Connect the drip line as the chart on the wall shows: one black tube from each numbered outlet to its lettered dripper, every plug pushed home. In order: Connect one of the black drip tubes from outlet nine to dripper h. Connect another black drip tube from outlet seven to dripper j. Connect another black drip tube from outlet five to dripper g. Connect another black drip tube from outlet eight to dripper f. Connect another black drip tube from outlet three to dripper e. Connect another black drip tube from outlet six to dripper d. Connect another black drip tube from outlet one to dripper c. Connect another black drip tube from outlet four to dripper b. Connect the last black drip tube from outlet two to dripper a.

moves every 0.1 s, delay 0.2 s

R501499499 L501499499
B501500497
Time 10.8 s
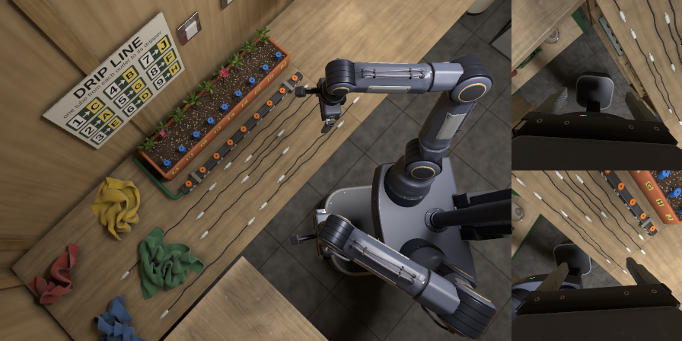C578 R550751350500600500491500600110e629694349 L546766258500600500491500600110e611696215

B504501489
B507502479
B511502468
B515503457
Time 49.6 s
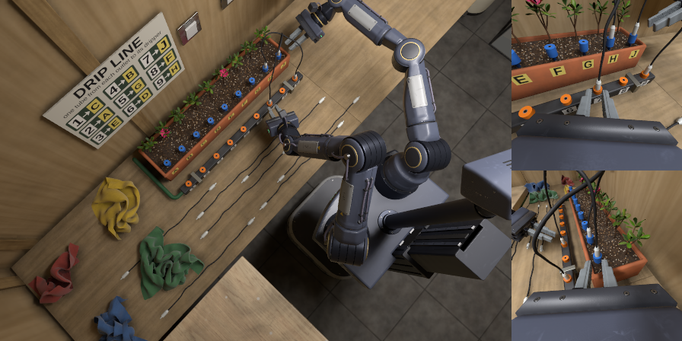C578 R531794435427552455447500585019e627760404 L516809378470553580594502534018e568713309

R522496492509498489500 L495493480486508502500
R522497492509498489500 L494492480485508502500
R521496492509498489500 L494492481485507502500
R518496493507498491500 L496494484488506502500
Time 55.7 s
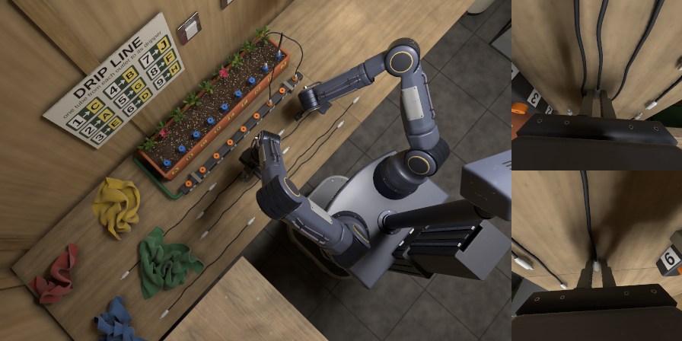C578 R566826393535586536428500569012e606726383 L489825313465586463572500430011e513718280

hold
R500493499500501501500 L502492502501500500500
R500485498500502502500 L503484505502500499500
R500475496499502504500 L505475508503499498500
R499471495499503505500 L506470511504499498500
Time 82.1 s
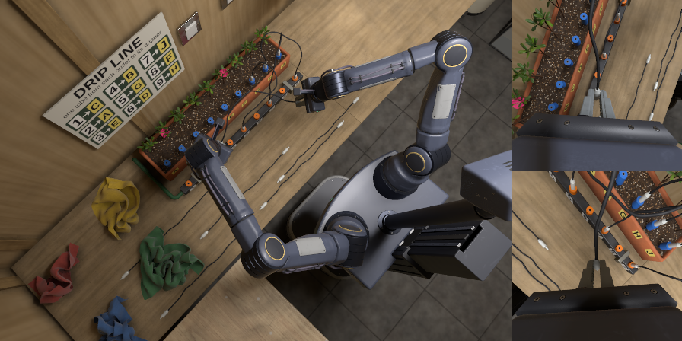C578 R537791377462591516484476596011e633712379 L470777334513591539588508452010e503721244

R504500512497507512500 L507498531511497493500
R504501512497507512500 L507497531511497493500
R503501512497507513500 L507496531512497494500
R503501513497507513500e510497497 L507496532512497494500
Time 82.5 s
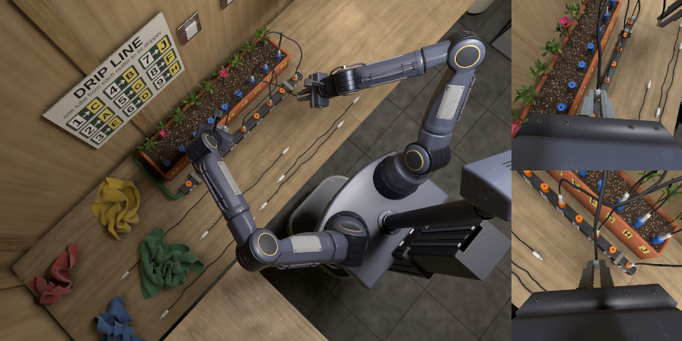C578 R539792383448583517498479598011e641710378 L473776348520582554590507457010e500726248

R504500513497507513500 L507496532512497493500
R504500512497507513500 L506497532511498493500
R504501511497507512500e507502501 L506498530511498494500
R503502509497506511500 L506499529511497494500
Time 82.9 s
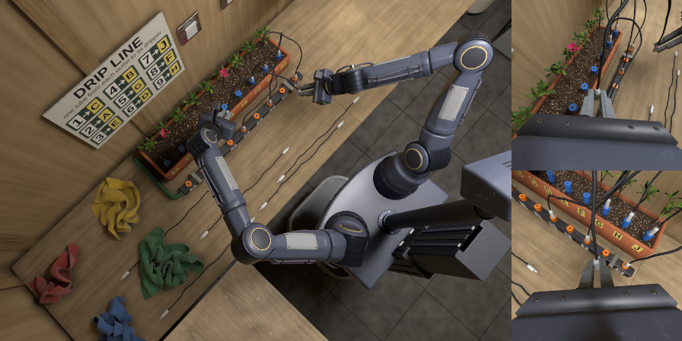C578 R540792388435573519511484598011e645708375 L475775362524569568592505462010e496732251

R498507510497506511500 L508505528509497495500
R491511512497506512500 L509513528507498496500
R483516513497506512500 L509521528505499497500
R479520513498506511500 L509525527503499498500
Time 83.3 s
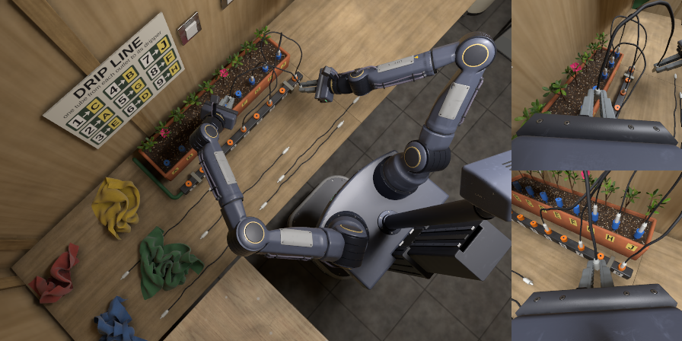C578 R540794392426563523522491597011e649714381 L477775374527557578594502466010e493739257

R478522510499505509500 L509526524502499499500
R480521509499504507500 L509525520502499500500
R482518506 L507522515
R486514504500501501500 L506517509
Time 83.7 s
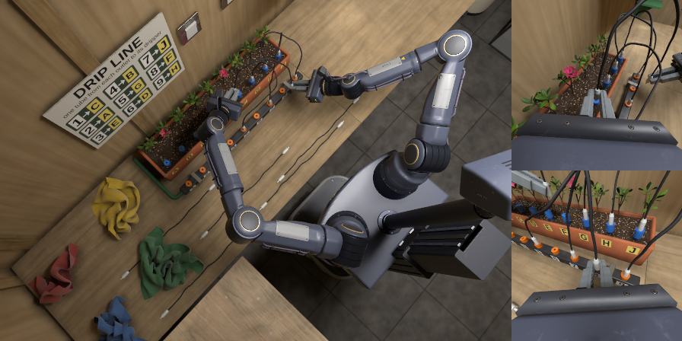C578 R532802398419552527531499595011e650740398 L481785386528552581594500467010e491747264

R492508501 L503509503
R498503499 L502503500
hold
hold
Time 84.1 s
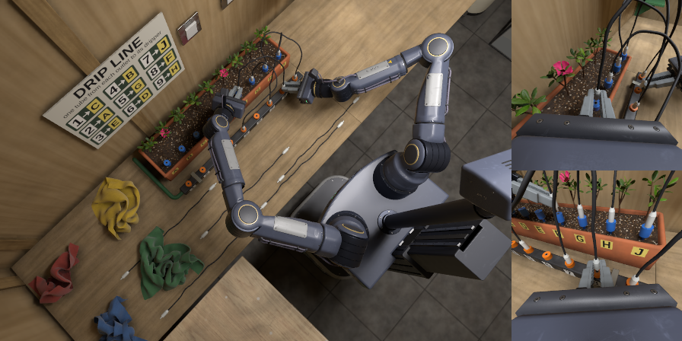C578 R526809400418550528533500594011e645752403 L483793391528551582595500467010e490752268

hold
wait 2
R500499499 L500499498
hold
hold
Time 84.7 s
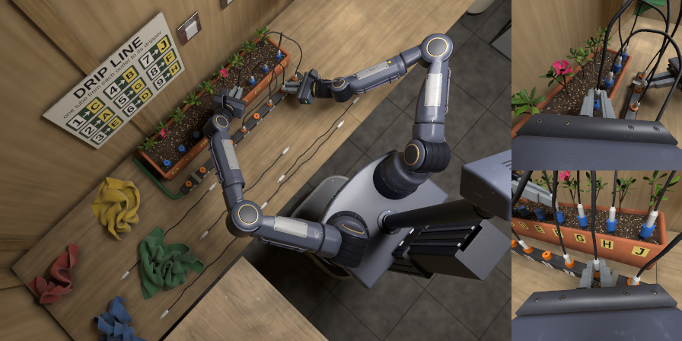C578 R526809400418550528533500594011e645752403 L483793391528551582595501467010e490752268

hold
L500500499
R500501500 L500501498
R500503500 L500502497
R500504500 L500503497
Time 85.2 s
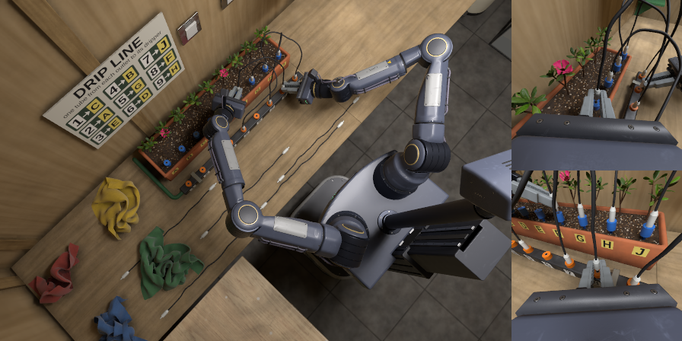C578 R526809400418550528533500594011e645752403 L483793391528551582595501467010e490752268

R500505499 L500504498
R500505499 L501505498
R500505500 L500506498500500500500e498509500
R500506500 L501506498
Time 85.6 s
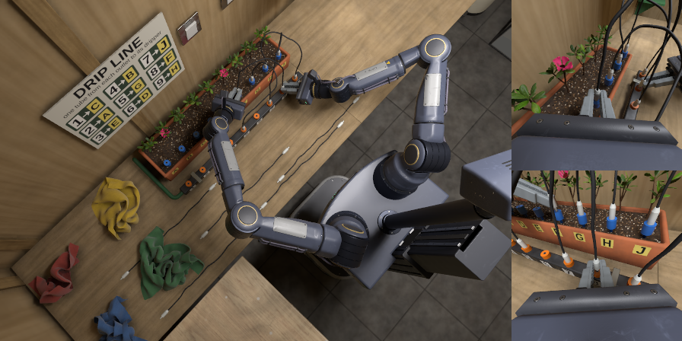C578 R526811400418550528533500594011e644754403 L483794390528550582595501467010e490753268

R501507500 L501508499
R501508500 L501509499
R500509500 L501509499
R500508500 L501509499
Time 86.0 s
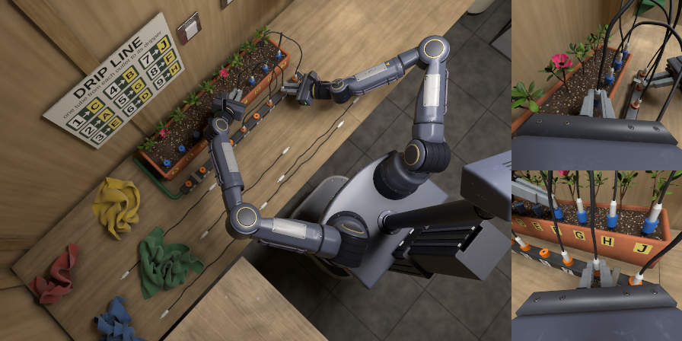C578 R526812400418549529533500594011e644756404 L483796390528549582595501468010e489755267

hold
hold
hold
hold
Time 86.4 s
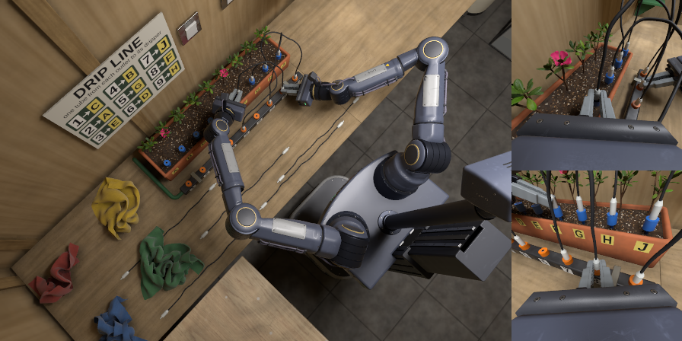C578 R526813400417548529533500594011e645758404 L483797390528549583595501468010e489756267

R500504500 L501505498
R500503500 L501503498
R500502500 L501502498
R500500499 L500501499
R500499500 L500499499
R500498500 L500498498
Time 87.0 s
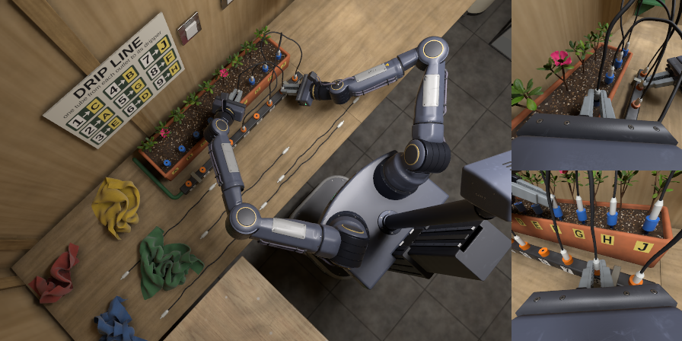C578 R526813400418549528533500595011e645758404 L483797390528549582595501468010e489756267

hold
hold
hold
hold
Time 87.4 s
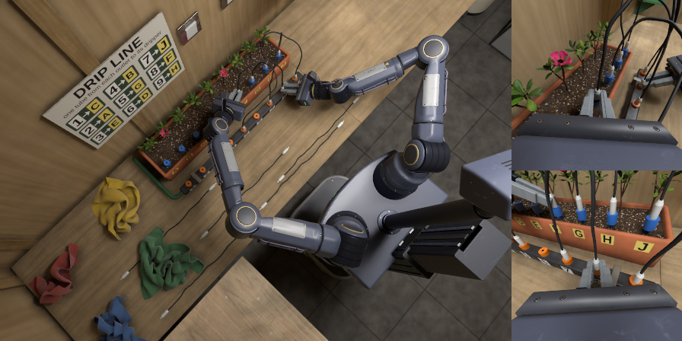C578 R526813400418550528533501594011e644756404 L483797390528550582594500467010e489756267

hold
hold
R501499500500500501515 L500499498500500500514
R501499500500500501506 L500499498500500500506
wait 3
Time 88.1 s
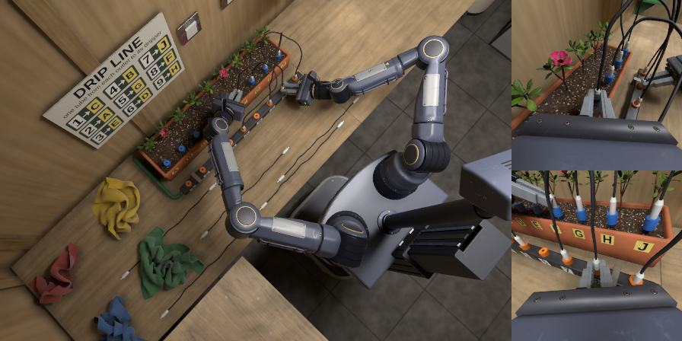C578 R526813400418550528533501595011e645757404 L483797390528550582594500467010e489755267

hold
R500499500
hold
hold
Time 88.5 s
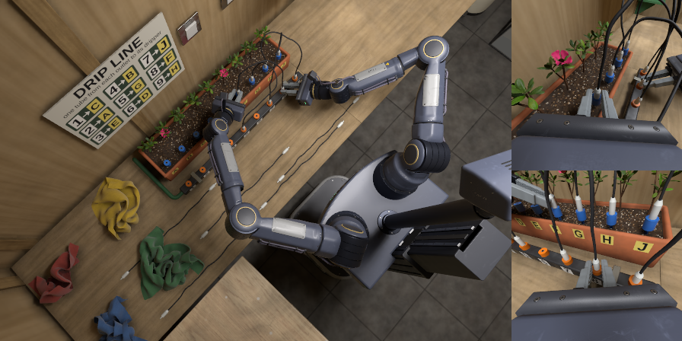C578 R526813400418550528533501594017e645757404 L483797390528551582595500467016e489755267

hold
hold
R508497496e504494499 L499495492
R517494493 L497491483
R526491491501500499500 L494486474499500501500
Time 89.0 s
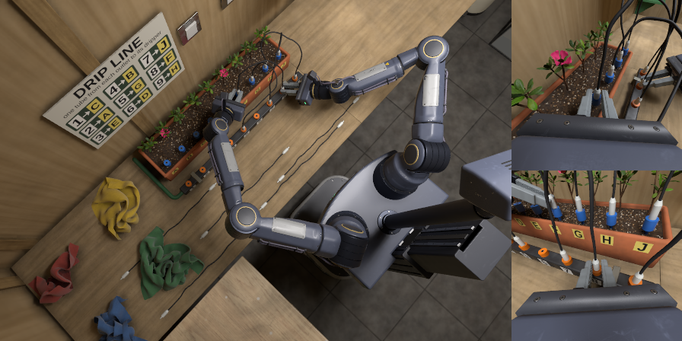C578 R526813400418549528533501594017e645757404 L483797390528551582594500467016e489755267

R529491490501499497500 L494486469498501501500
R527491490502497493500 L495486468495501503500
R522492490503494490500 L498489470493502504500
R517494491503492487500 L500491472491503506500
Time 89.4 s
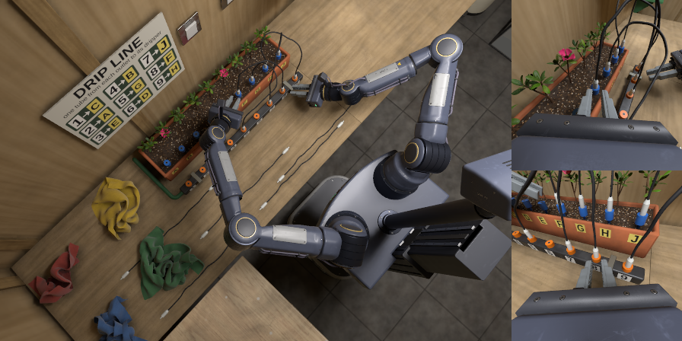C578 R536810397419552528532499595017e652751402 L480792379528553580594501467016e489750259

R515495491503492486500 L501494472489503506500
R514494491503492485500 L502494472489503507500
R515495491503492486500 L502495473489503506500
R512495493503494488500 L501496477491502505500
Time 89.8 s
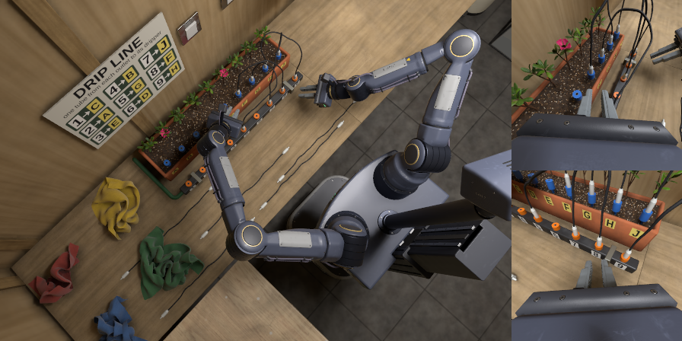C578 R543807393427565522520490597017e651729392 L480788367526565571593504463016e492740253

R510496495502495491500 L502496482493502504500
R509497496502496492500 L502496485494502504500
R509496497503496492500 L502496484493502504500
R510495494503495490500 L503496479492502505500
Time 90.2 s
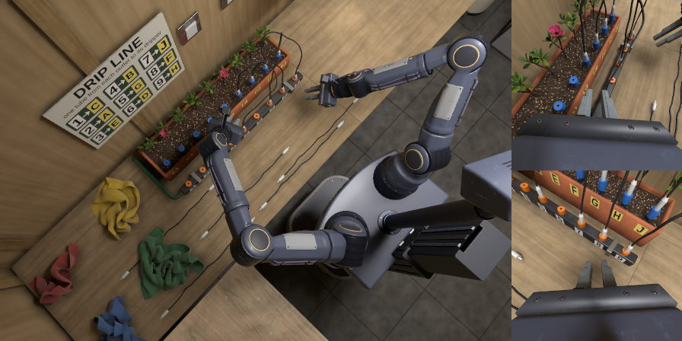C578 R548805391436575519510484598017e643709377 L480787358523575562591506460016e496731250

R513496492503493487500e509501500 L504495475490502506500
R515496490503492485500 L504494472489503507500
R516495490503491485500 L503494472489503507500
R515495491503491485500 L502494472489503507500
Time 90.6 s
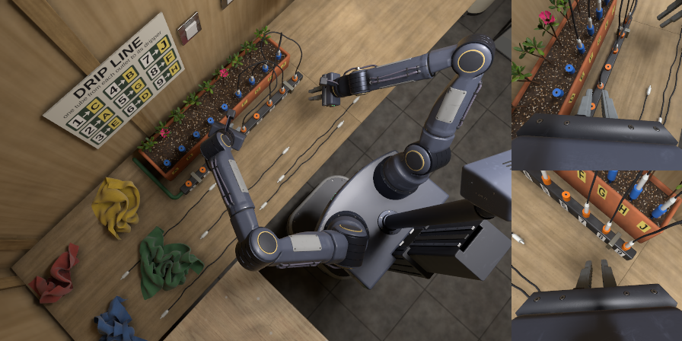C578 R552804388447583518499478598017e643705372 L481785350518584552590508456016e500725248

R515496491503492485500 L503495472488503507500
R514498491504492485500 L506499471488503507500
R514501491504492486500 L508506471488503507500
R515505490503492486500 L511513472487503507500e510490496
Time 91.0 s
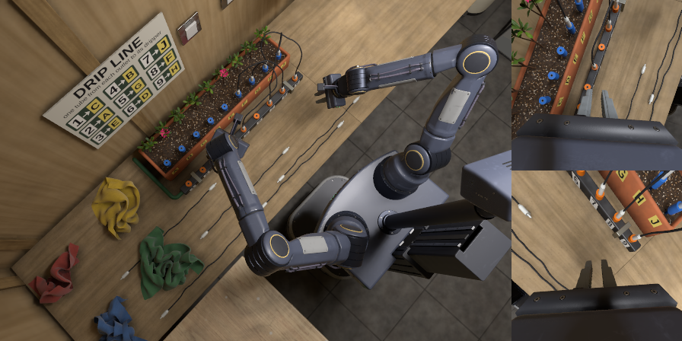C578 R558802385464592516482476595017e645705371 L482784338511592537587509451016e506717245

R516507489503492485500 L514518471486503508500
R516508489504492485500 L516520471486503508500
R516509489504492486500 L516519470487503508500
R516509490504493486500 L515519469487503508500
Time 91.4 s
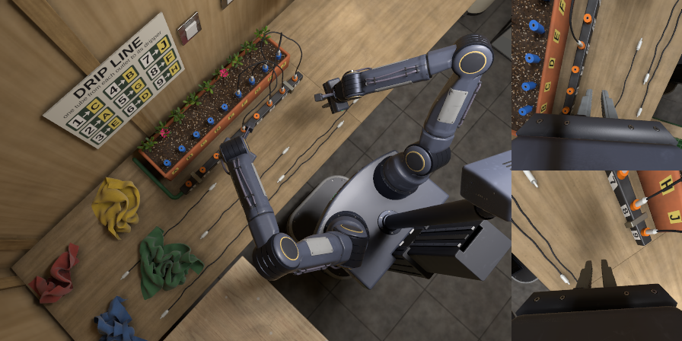C578 R564804381482597518466477591017e641705371 L487790326502598519583509446016e511712244

R516509489504493485500 L516520468486504508500
R515509489504492485500 L517520469486504508500
R515509489503492486500 L516519469487503508500
R516509489503492486500 L516520469486503508500
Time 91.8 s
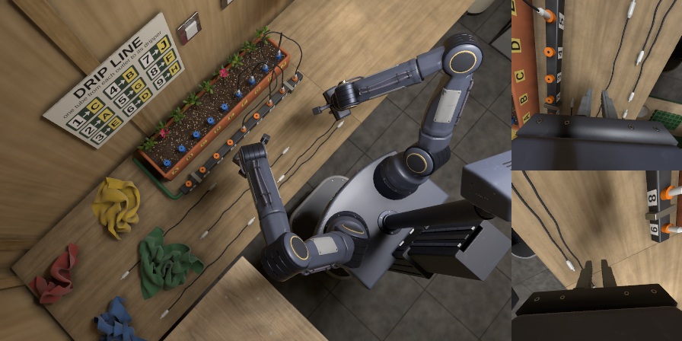C578 R570808376500598522452481585017e635706373 L493798313491600500580507440016e516708244

R516509489504492486500 L517520469486503508500
R515509489504492486500 L516520470487503508500e497502510
R515509489503492486500 L515519470487503508500
R514508490503493486500 L514519471487503507500
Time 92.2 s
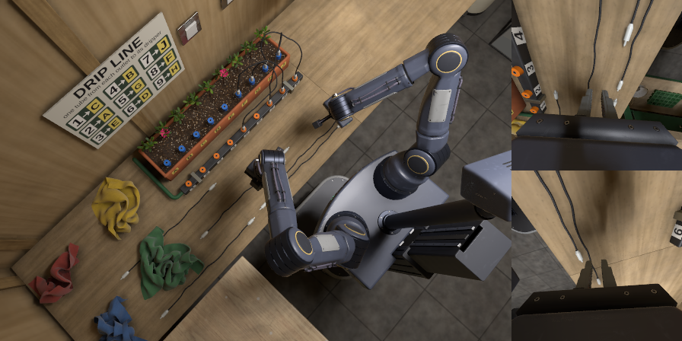C578 R576812372517594528439488578017e627708374 L499807300478596481576505435016e518706246

R513508491503494488500e477511504 L513517473488503507500
R511506493503495491500 L510514479491503506500
R508504495502496494500 L508509486494502504500
R505502497501498496500 L505505492
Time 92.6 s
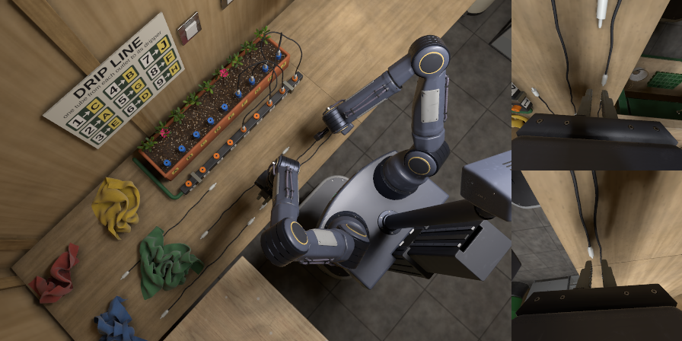C578 R582816368531589534430497571017e617712375 L505815289467588467573501431016e516708252

hold
hold
hold
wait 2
R501502499 L501502499
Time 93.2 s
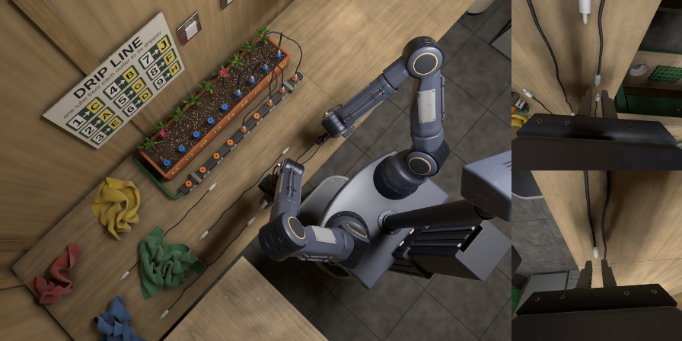C578 R583817367534587536428499569017e614713375 L506817286465586464572500431016e515709255

R501506499 L502505499
R501510499 L502510499
R501512499 L502512500
R501514499 L502514500
R501514500 L501513500
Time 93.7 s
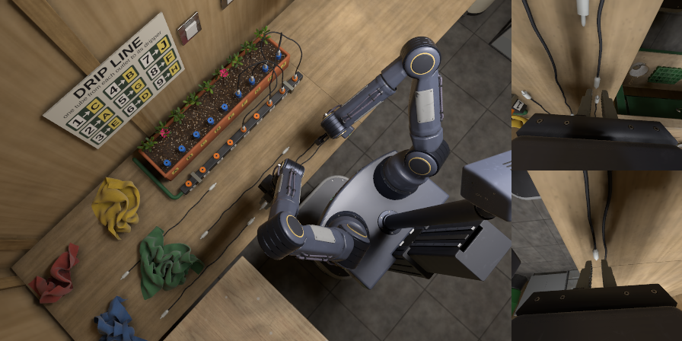C578 R583819367534587536428499569017e612715376 L506819286465586464572500431016e514710256

R501510500 L501511499
R501507499 L501507499
R501503499 L501503499
hold
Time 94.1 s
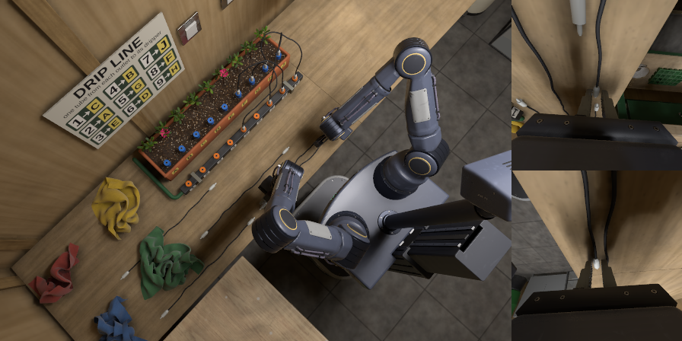C578 R583825367534587536428500569017e608718377 L506825286465586464572500431016e510714260

hold
R501500500500500500483 L501500500500500500483
hold
hold
hold
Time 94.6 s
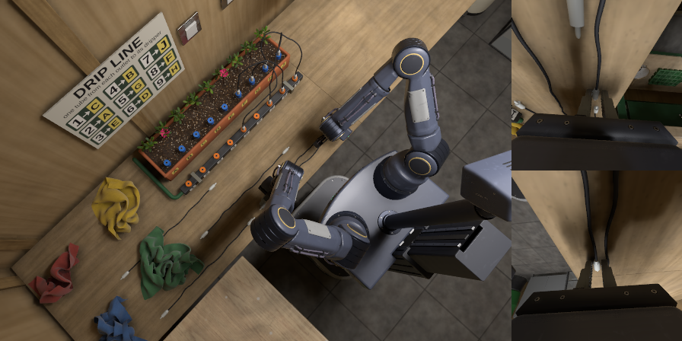C578 R583826367534587536428499569017e608719377 L507826286465586464572500431016e510714261

hold
hold
hold
hold
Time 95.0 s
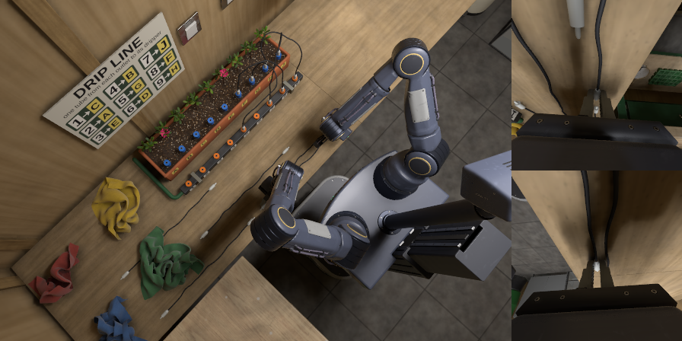C578 R583826367534587536428500569011e608719378 L507826286465586464572500431010e510714261

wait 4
R499493499500501501500 L502491503
R497484499499501502500 L503483506502499499500
R496474498499502504500 L504474509503499498500
R496470497499503505500 L503469511504499497500e514486481
R492471497499504507500 L500469516506498497500
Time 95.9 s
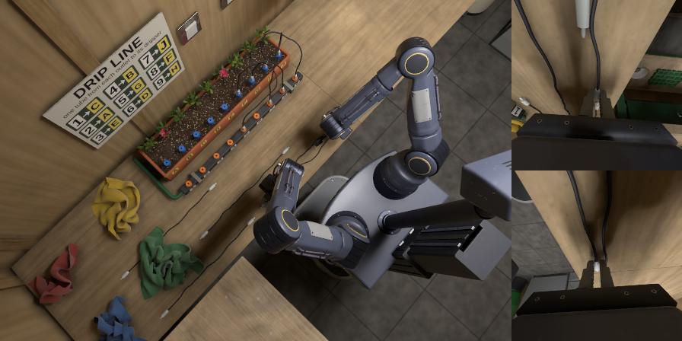C578 R582821367533588535429499570011e610717377 L507821288466587465573501431010e512712259

R489478498498506509500 L496475518508497496500
R487484498498507511500 L491479521509497495500
R486488497498508512500 L488482521510497494500
R485489497498508513500e516495498 L487484521511497494500
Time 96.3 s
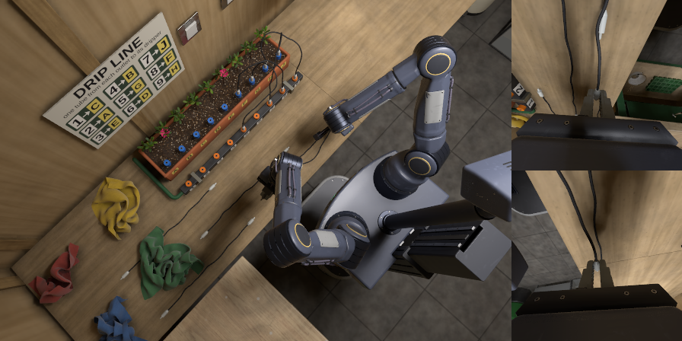C578 R578811366525592531435493575011e619709373 L506809295472592472575503433010e517706251

R484489498498507513500 L486484521512497494500
R485489498498507513500 L486483521512497494500
R485489498497508513500 L486483521511497494500
R486489498497508514500 L486483521511497494500
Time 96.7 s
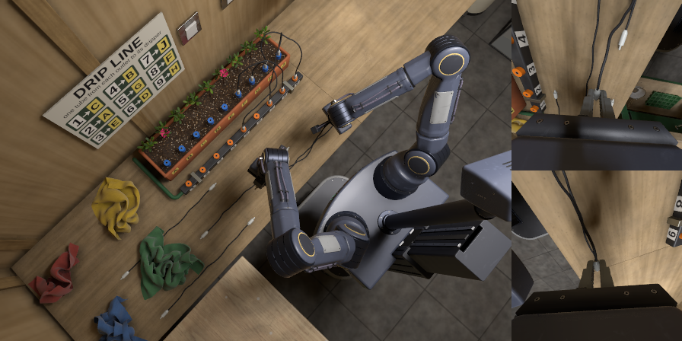C578 R572806365511596527445484582011e626707372 L501803304481597486578506438010e519705246

R485489497498508514500 L486483521511497494500
R485489496498508513500 L486483521512497495500
R485489496497507513500 L486484520511496495500
R485489497497507513500 L487484521511497494500
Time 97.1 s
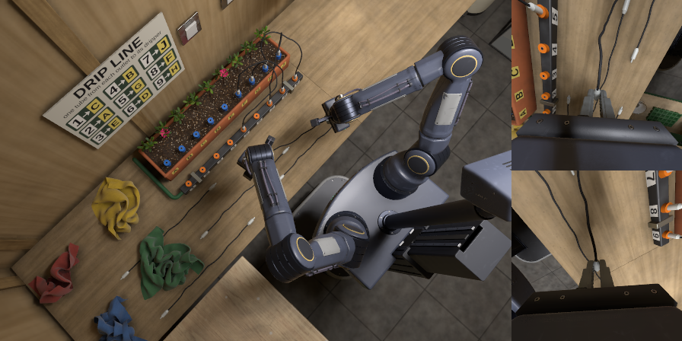C578 R565802364495597523459477588011e632704369 L494796313490600501581509442010e519706243

R486490497498508513500 L487483521511497494500
R486490497498508513500 L487483521512497494500
R486489497498507513500 L487484520512496494500e488510498
R485488497497507513500 L486484521511496494500
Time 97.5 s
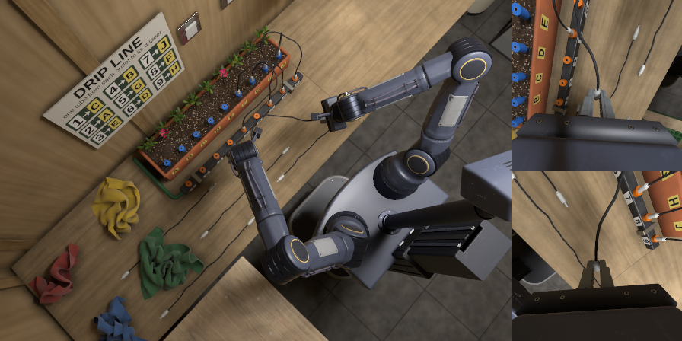C578 R559798363480596521474474593011e636702366 L489789322498599516585510448010e516708242

R484489496497508513500 L486485521511497494500
R482493496498508513500 L488489521511497494500
R480495494498508513500 L489493520512497494500
R477497492498508513500 L489496521512497494500
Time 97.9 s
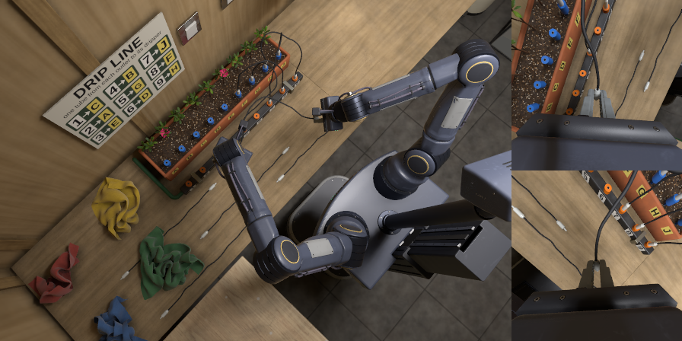C578 R552793362465591520489474596011e639700364 L482783331506595532588510454010e511712242

R476498491498507513500 L489497521512496494500
R476499490498507513500 L489497521512496494500
R477499489498508513500 L488497521512497494500
R476499490498508514500e480504502 L488497521512497494500
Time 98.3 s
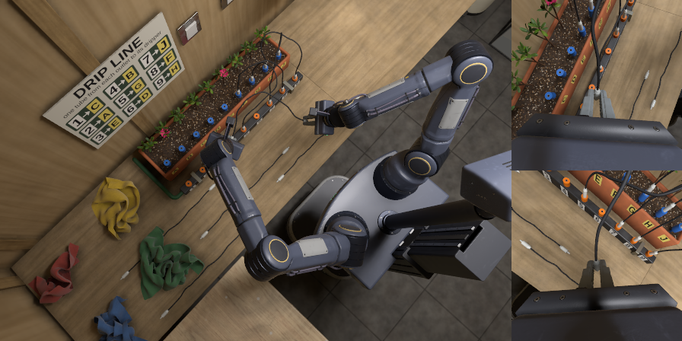C578 R542792359451584523504476597011e635699363 L478782340512587548591509460010e506718242

R476499490497508514500 L488497521512496494500
R476499490497508513500 L490496521512496494500
R476498490498508513500 L490496520511497494500
R476498490498508513500 L489497520511497494500
